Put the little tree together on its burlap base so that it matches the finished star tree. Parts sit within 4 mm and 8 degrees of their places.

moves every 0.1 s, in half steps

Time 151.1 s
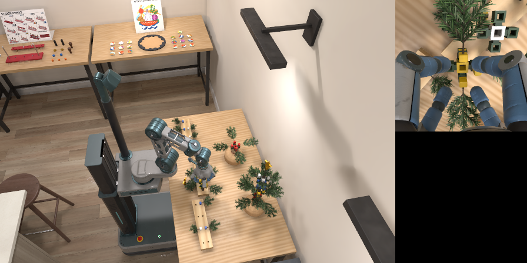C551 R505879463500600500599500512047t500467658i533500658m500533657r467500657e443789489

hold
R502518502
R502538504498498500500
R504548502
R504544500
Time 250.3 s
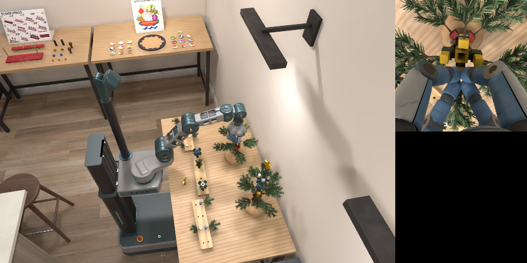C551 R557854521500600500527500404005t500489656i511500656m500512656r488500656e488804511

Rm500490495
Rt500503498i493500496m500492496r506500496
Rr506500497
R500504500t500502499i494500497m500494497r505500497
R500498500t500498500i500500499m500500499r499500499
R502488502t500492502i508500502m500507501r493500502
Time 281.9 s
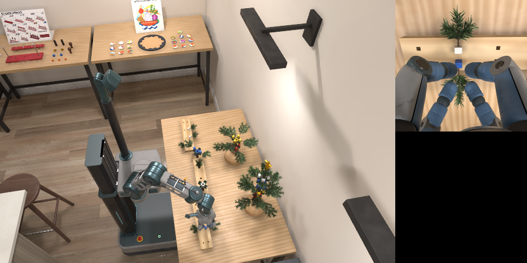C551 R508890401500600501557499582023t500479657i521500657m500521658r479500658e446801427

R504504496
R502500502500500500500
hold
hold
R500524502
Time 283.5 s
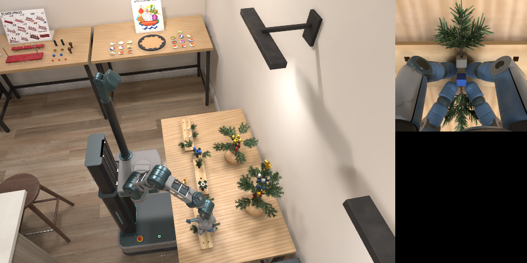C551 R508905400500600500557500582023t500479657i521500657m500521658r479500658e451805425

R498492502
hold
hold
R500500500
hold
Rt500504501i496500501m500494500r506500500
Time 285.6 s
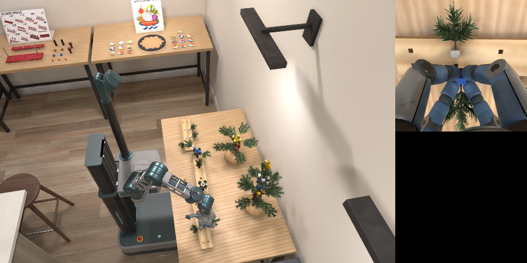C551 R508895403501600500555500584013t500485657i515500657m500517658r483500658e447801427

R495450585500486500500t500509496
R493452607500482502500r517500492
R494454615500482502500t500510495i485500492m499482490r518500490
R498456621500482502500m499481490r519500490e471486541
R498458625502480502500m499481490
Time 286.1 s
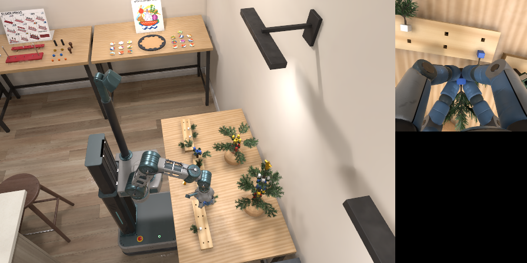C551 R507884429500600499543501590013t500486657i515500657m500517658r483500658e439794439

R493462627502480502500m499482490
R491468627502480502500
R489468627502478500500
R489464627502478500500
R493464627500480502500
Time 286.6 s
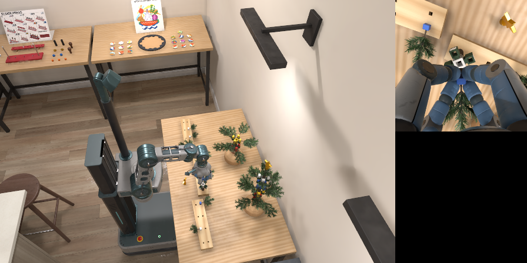C551 R504873466501600500523500597013t500486657i515500657m500517658r483500658e436791447

R497468627500480502500
R494476625502480502500
R490484623502480500500
R490492625502480500500
R491496627500480500500
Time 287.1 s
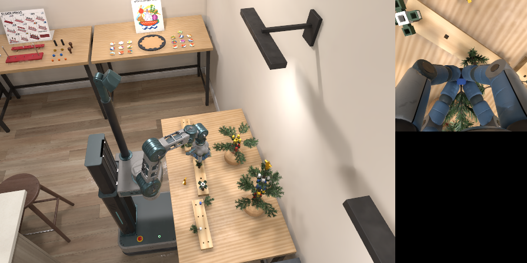C551 R502868500500600500505500600013t500486657i515500657m500517658r483500658e443791457

R490502625500478502500i485501492m499481490r519501490e541516557
R490508623502478502500e543520563
R493524613502482500500i485501492m499481490r519501490e541520563
R496538601502484500500i485501492m499481490r519501490e537520561
R498544566502490500500i485501492m499481490r519501490
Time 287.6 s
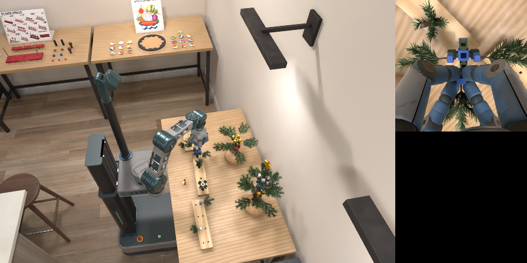C551 R500874529499600499488501599013t500486657i515500657m500517658r483500658e454796473

R496540528i485501492m499481490r519501490
R499526506i486501492m499481490r519501490
R500510500i486501492m498481490r519501490
Ri486501492m498481490r519501490
Ri486501492m498481490r519501490
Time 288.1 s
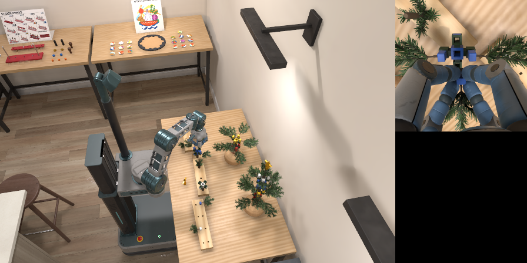C551 R499879531500600500487500599013t500486657i515500657m500517658r483500658e456797476

Ri486501492m498481490r519501490
R504506496i486501493m498481490r519501490
R505510492500500498500i486501493m498481490r519501490
R505508494i486501493m498481490r519501490
Ri486501492m498481490r519501490
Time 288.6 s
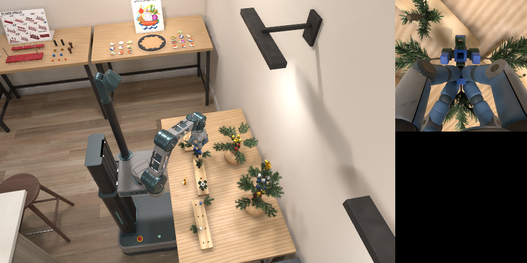C551 R500880530500600500487500599013t500486657i515500657m500517658r483500658e456797476

Ri486501492m498481490r519501490
R500500500i486501492m498481490r519501490
Ri486501493m498481490r519501490
R500502500i486501493m498481490r519501490
R500502502502500502500i486502493m498481490r519502490
R500504502i486502493m498481490r519502490
R500506500500500500500i486502493m498481490r519502490
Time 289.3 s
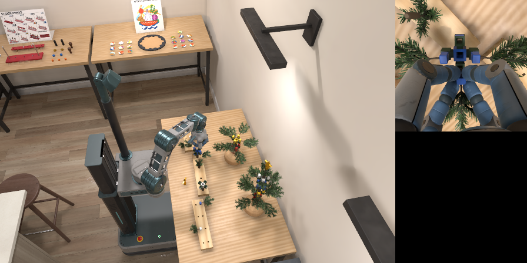C551 R500881531500600501487499599013t500486657i515500657m500517658r483500658e456797476

R500508500i486502493m498481490r519502490
R498506500i486502493m498481490r519502490
R500506500i486502493m498481490r519502490
R500506498i486502493m498481490r519502490
R500508498i486502493m498481490r519502490
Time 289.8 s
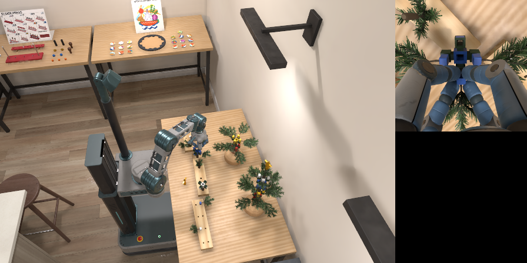C551 R500883530500600501487499599013t500486657i515500657m500517658r483500658e456798476

R500510498i486502493m498481490r519502490
R500510498i486502493m497481490r520502490
R500508500i486502493m497481490r520502490
R500504500t499509496i486502493m497481490r520502490
Ri486502492m497481489r520502489
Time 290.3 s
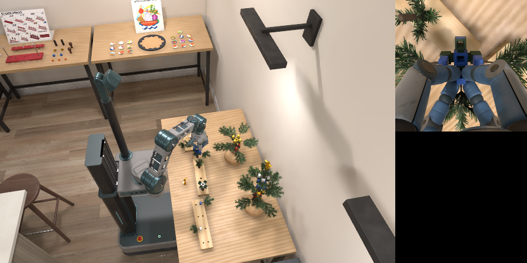C551 R500885530500600501487499599013t500486657i514500657m500517658r483500658e457798477

Rt499509496i486502493m497481490r520502489
Ri486502493m497481490r520502489
Ri487502493m497481490r520502489
Ri487502493m497481490r520502489
Rt499507497i490501495m498485493r515501492
Rt500502499i496500499m499495498r505501498
R502500502t500499500i501500500m500501500r499500500
R502498502t500497500i503500500m500503500r497500500
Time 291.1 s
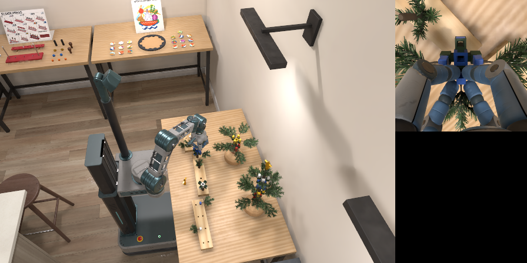C551 R500885530500600501487499599015t500485657i515500657m500519659r481500659e457798477

R502494502t500495500i505500500m500504500r496500500
R502490500i505500500m500503499r497500499
R500488500t500496500i504500500
R500484500
R500480500
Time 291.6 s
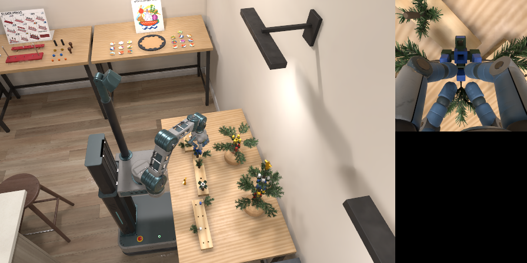C551 R501881530500600501487499599024t500479657i520500657m500522658r478500658e457798476

R500486500m500499500
Rr501500500
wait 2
R502500502t500504501i496500501m500495500r506500500
R505502508
R505504510t500505500i496500500m500494499r506500499
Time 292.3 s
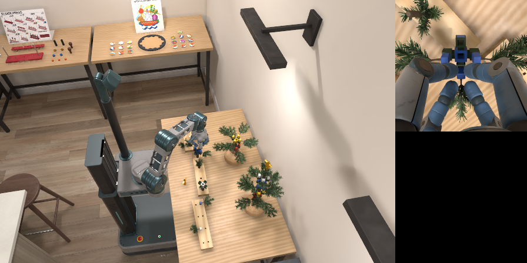C551 R501880531500600501487499599018t500482658i518500658m500518658r482500658e457797477

R502506506i497500499m500497499
R500506500t500506497i492500496m500492496r509500496
R498508494t500502499i497500499m500498499r502500499
R497510492t500505498i493500497m500493497r507500497
R498510494t500507496i489500494m500489494r511500494
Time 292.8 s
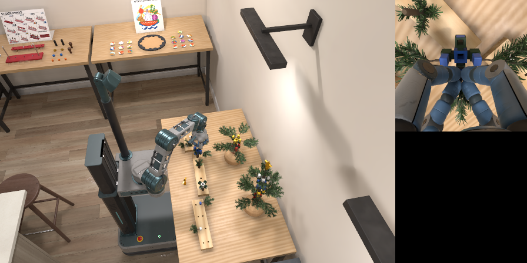C551 R501882531500600500487500599007t500487656i513500656m500513656r488500656e457798477

R498512496t500509496i487500493m500487493r514500493
R498510496
hold
R498508498i489500494
hold
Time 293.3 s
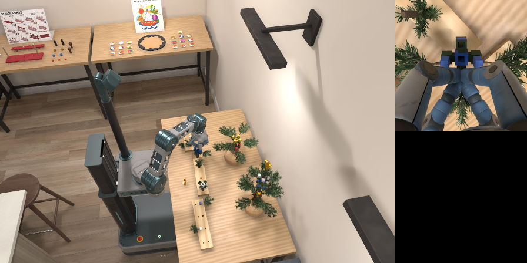C551 R501883531501600501487499599003t500489655i510500655m500511655r490500655e457798477

Rt500496502i504500503m500503503r495500503
R498504498t500489502i511500503m500511503r486500503
R500500498r484500503
R502488498m500510502r484500503
R502466498r493500501
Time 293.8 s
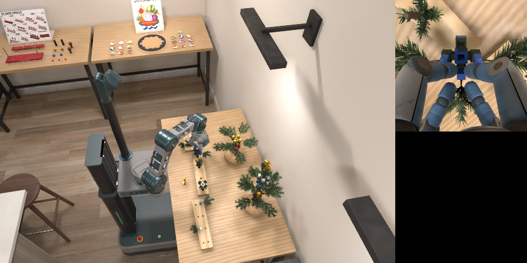C551 R501881530500600501487499599024t500479657i520500658m500521658r475500658e457798476

R501454486500504500500m500501500r501500500
R499454460500510500500r504500499
R500464426500518500500r504500499
R501480392500524502500
R501494373498528502500
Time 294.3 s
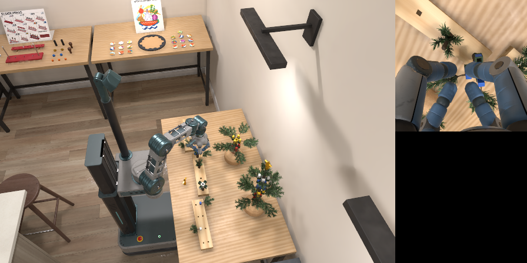C551 R501873512500600501502499600025t500478657i521500658m500522658r478500657e450793466

R501502369498530500500
R499508370498530500500e449496446
R495518368498530502500
R495524368498530502500
R499526368498528500500
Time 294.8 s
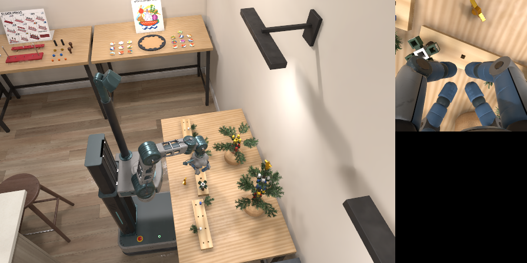C551 R501877477499600500529500596025t500478657i521500658m500522658r478500657e438791451

R501526367498528500500
R499532370498528500500
R500538378498528500500
R503544387498526500500
R504542407498522498500
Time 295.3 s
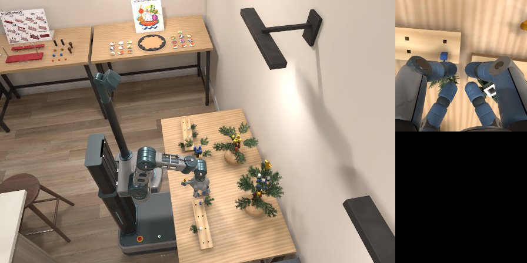C551 R501887445499600500552500586025t500478657i521500658m500522658r478500657e435792444

R501538438498516498500
R497526466498508500500
R499512486
R500504498
R500500502
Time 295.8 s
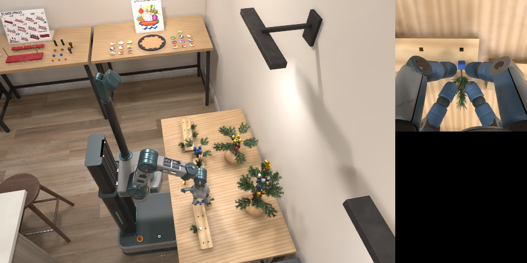C551 R501891438499600499556501583025t500478657i521500658m500522658r478500657e437793441

hold
hold
R502524500502502498500e502512496
R502546500
R500552500
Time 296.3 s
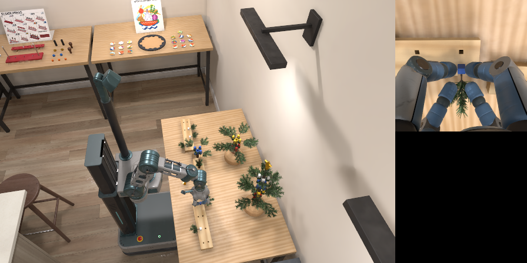C551 R501897438500600500557500582025t500478657i521500658m500522658r478500657e438795441

R502546504
R500534502500500498500
R498522498
hold
hold
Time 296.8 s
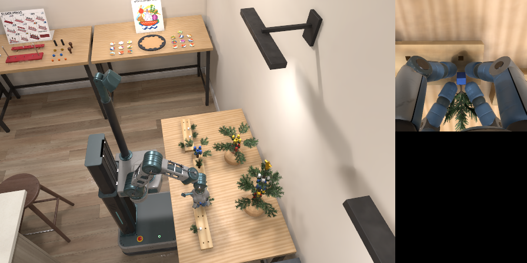C551 R501904438501600500557500582025t500478657i521500658m500522658r478500657e442797441

R500500500
hold
hold
R502502500
R502504500
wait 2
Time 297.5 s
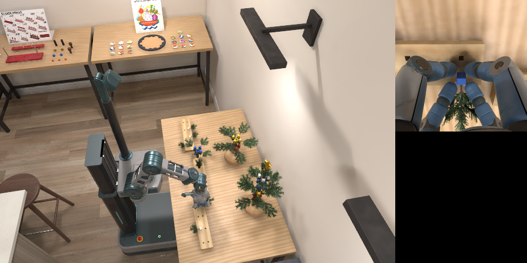C551 R501904438501600500557499582024t500478657i521500658m500521658r478500657e442797441

hold
R498500502
R496500500
hold
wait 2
Rt500505500i494500500m500495500r505500500
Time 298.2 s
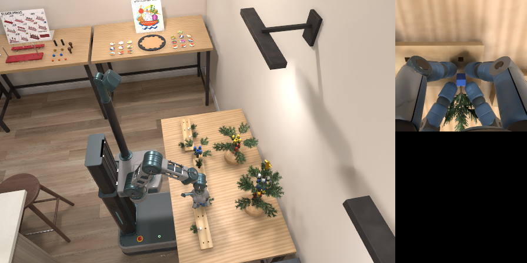C551 R501904438501600500557500582024t500478657i521500658m500521658r478500657e442797441

hold
Rt500505500i494500500m500495500r505500500
Rt500505500i494500500m500500499r499500500
Rt500505500i499500499
Rt500501500i497500499m500496499r503500499
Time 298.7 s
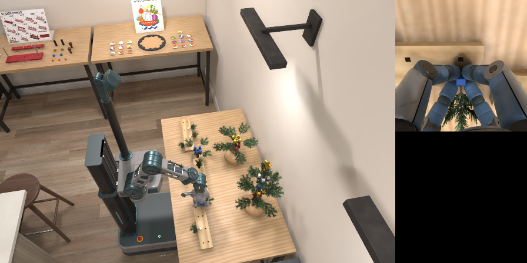C551 R501904438501600500557500582016t500486658i515500658m500520658r480500658e442797441

Rt500504497i492500495m500489495r512500495
Rt500506495i487500493m500484493r516500493
hold
Rt500506497
R500494500
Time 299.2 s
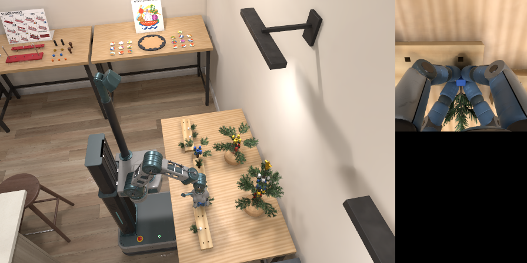C551 R501904438501600500557499582013t500486656i514500657m500518657r482500658e442797441

R500480500
R500462500i489501495
R500448504500504500500
R500436520500518500500
R498424542500536502500t500507497i487501494m499485493r516501493
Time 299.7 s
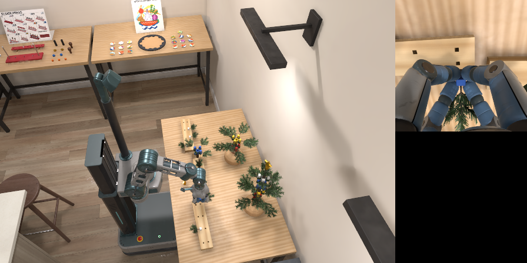C551 R501892441501600500564499577013t500486657i514500657m500518657r482500658e437794442

R493422565500554502500t500508496i486501492m499483492r517501491
R493432579500566500500t500509495i484501491m499481490r519501490
R491448587502572500500i484501491m499481490r519501490
R494460591502572502500i485501491m499481490r518501490
R494470591502572502500t500508496i485501491m499482490r518501490
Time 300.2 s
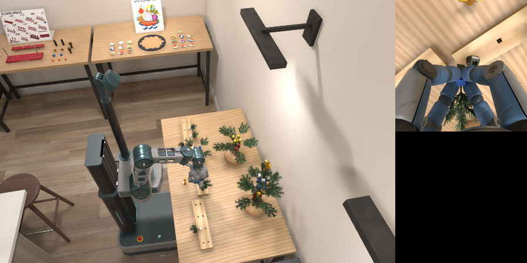C551 R498876462501600500597499526012t500487656i513500657m500518658r482500658e431790446

R494474591502572502500i485501491m499482490r519501490
R491478589502574502500i485501492m499482491r519501490
R491482589500574502500i485502492m499482491r519502490
R491486589500572500500i485502492m498482491r519502490e516508525
R493488589502572500500i485502492m498482490r519502490
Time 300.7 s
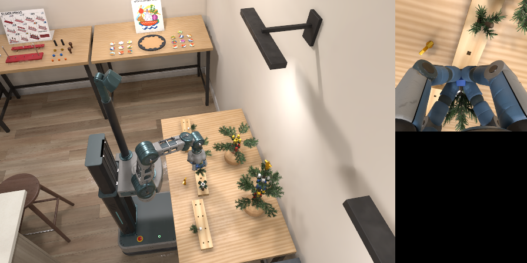C551 R496871486500600499592499460012t500487656i513500657m500518658r482500658e434790451

R493490587502572500500i485502492m498481490r519502490
R497492585502572500500i485502492m498481490r519502490
R495500585500574500500i485502492m498481490r519502490
R495504587502574500500t500507496i485502492m498481490r519502490
R497514587502570500500i485502492m498481490r519502490
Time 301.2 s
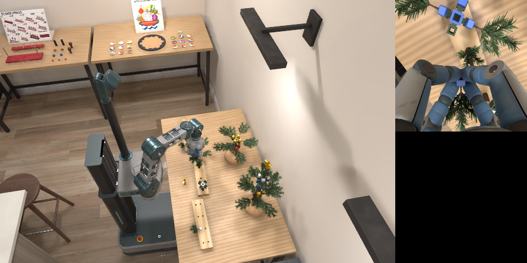C551 R495871509500600500547500412012t500487656i513500657m500518658r482500658e442792460

R497524581502566500500i485502492m498481490r519502490
R495532565500554500500i485502492m498481490r519502490
R497538540500534500500i485502492m498481490r519502490
R500532518502518500500i486503492m498481490r519502490e505514516
R500516504t499507497i486503492m498481490r519503490
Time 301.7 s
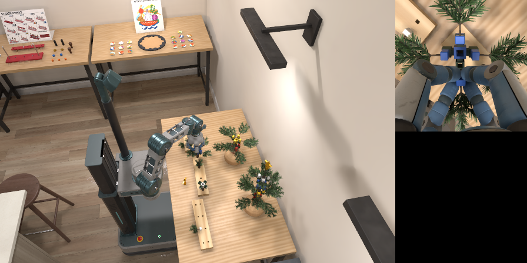C551 R494879521499600499513499401012t500487656i513500657m500518658r482500658e448796469

Ri486503492m498481490r519503490
Ri486503493m498481490r519503490
Ri486503493m498481490r519503490
R500502502i486503493m498481490r519503490
R499506506i486503493m498481490r519503490
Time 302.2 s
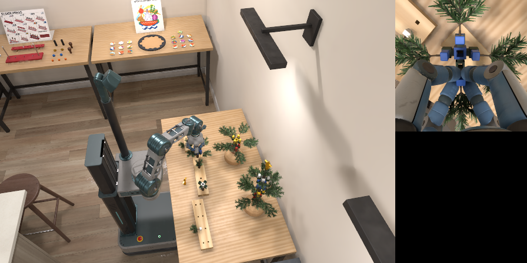C551 R494879521500600500514500401012t500487656i513500657m500518658r482500658e448797469

R501506508i486503493m498481490r519503490
R500502504500500498500i486503493m497481490r519503490
R500500500t499506497i486503493m497481490r519503490
Rt499506497i486503492m497481490r520503489
Rt499506497i486503492m497481490r520503489
Rt499506497i486503492m497481490r520503489
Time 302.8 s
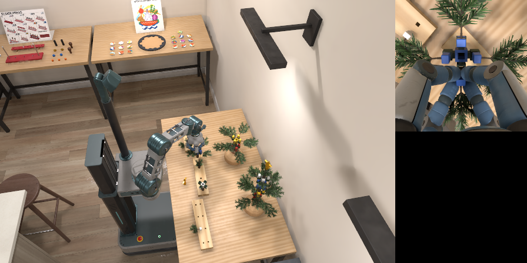C551 R494880522501600500514500401012t500487656i513500657m500518658r482500658e448797469

R500502500498502502500t499506497i486503493m497481490r520503490
R500504500t499506497i487503493m497481490r520503489
R502506500t499506497i487503493m497481490r520503489
R502506498t499506497i487503492m497481489r520503489
R500506498t499506497i487503492m497481489r520503489
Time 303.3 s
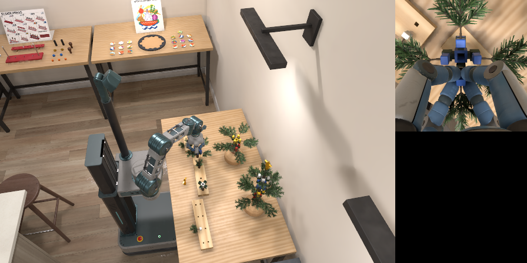C551 R495881522500600499513499401012t500486656i513500657m500518658r482500658e449797470

R500508500t499506497i487503493m497481490r520503489
R500508502t499506497i487503493m497481490r520503489
R502508504t499506497i487504493m497481490r520503489
R502508504t499506497i487504493m497481490r520503489
R502510502t499506497i487504493m497481490r520504489
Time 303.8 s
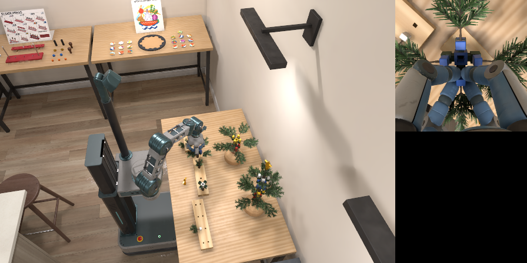C551 R495883522499600499513499401012t500486656i513500657m500518658r482500658e449798471

R500510502t499506497i487504493m497481490r520504489
R500508502t499502499i493504497m497485493r515503492
Rt499502499i493504497m497485493r515503492
Rt499502499i492504496m497485493r515503492
Rt499504499i490504496m497482491r518503491
Rt499505498i489504494m497480489r519503489
R500500500t500502499i494502497m498490495r510502495
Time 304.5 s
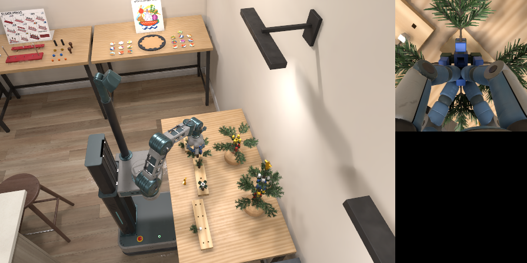C551 R495885523500600499513499401013t500486657i514500657m500518658r482500657e450798471

R498500498t500500499i500500499m500501500r499500500
R498498498t500497500i503500500m500502500r498500500
R500494500t500495500i505500500m500504500r496500500
R500490500
R502488500
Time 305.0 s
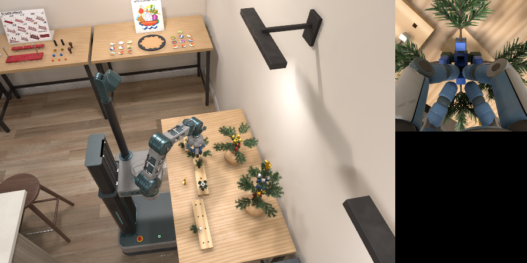C551 R495883522500600499513499401020t500482656i517500657m500521658r478500658e449797471

R502486500r501500500
R500480500t500499500i503500500m500499500r501500500
R500482498t500499501m500499500
Rt500498501
hold
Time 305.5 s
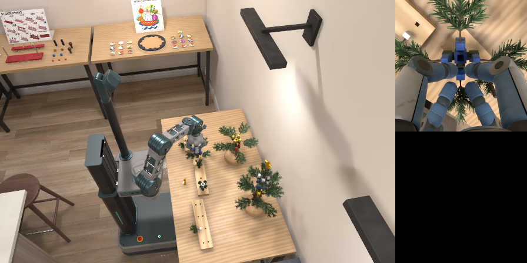C551 R495880522500600499513499401023t500480657i521500657m500521658r478500658e449797470

hold
hold
hold
R498500498t500505500i496500500m500494500r505500500
R494502497
R492502495t500506500i496500501m500494500r506500500
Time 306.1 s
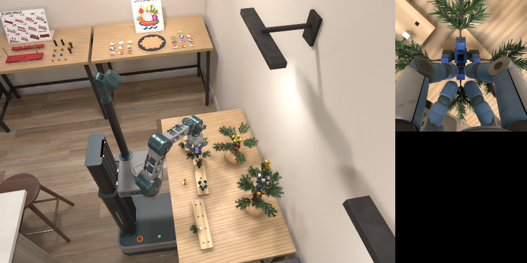C551 R494880522500600499513499401017t500482658i519500657m500518658r481500658e448797470

R494504495t500502499i498500500m500498499r502500499
R500506496t500504498i494500497m500494497r506500497
R502508500t500502499i498500499m500497499r502500499
R504508504t500505498i492500497m500492497r508500497
R504510504t500508496i488500494m500488494r512500494
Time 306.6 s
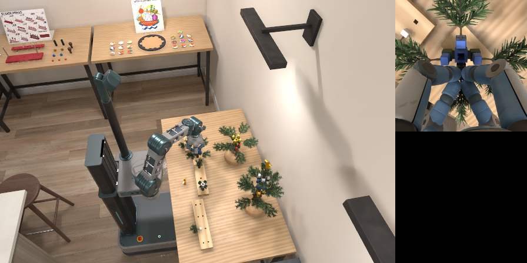C551 R494882521500600499513499401006t500487656i514500656m500512656r487500656e448797470

R504510504t500509495i486500492m500486492r514500492
R502510502t500507496i488500493
R502506502t500496502i503500502m500504502r497500502
Rt500496503
R500506500
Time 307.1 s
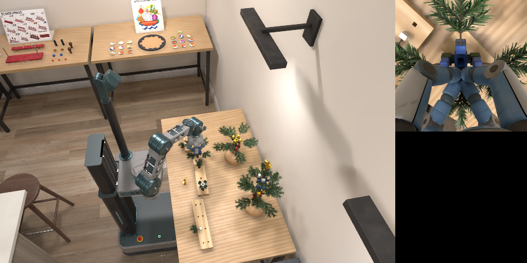C551 R495883522500600499513499401005t500487656i513500656m500511656r488500656e449797470

R500506500i501500501m500504502r498500502
Rr497500502
Rm500504502
Rm500505502r497500502
R500504500t500488500i512500500m500518502r483500502
R500500500t500481499i519500500m500529501r472500501
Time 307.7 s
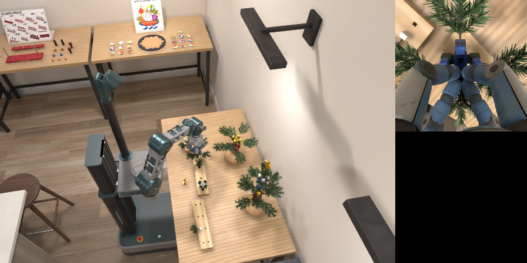C551 R495883522499600499513499401013t500484658i516500657m500516657r486500657e449797470

R500490500i518500500m500524500r471500500
R498474498t500486501i518500502m500509500r485500500
R500464504498500496500t500495501i509500501m500499500r499500500
R505464512495500490500t500499500i502500500m500496500r506500500
R510476521491498485500t500501500i499500500
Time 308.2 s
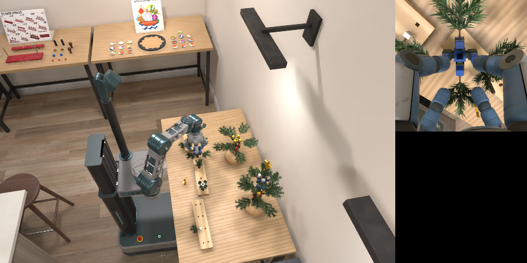C551 R495876523503600498513498401050t500466657i535500658m500535658r463500658e448796470

R510496525488498481500i498500500
R510514521489500483500
R505528512493500489500r501500500
R502526504
R500514500
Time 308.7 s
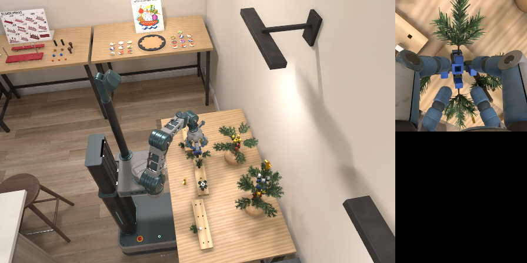C551 R497879527514599491513489401048t500467657i533500658m500534658r467500657e449796476

R500504502500500498500
hold
hold
R498516496
R496534494
